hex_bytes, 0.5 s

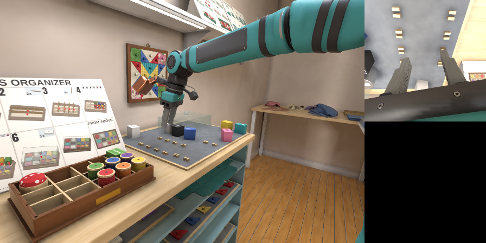R -50 174 731, -19 98 7, -36 -1 -93, 49. Camera 1136, 1 22 97, 100 -4 0

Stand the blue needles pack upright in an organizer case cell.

9843487927A67ED65C825
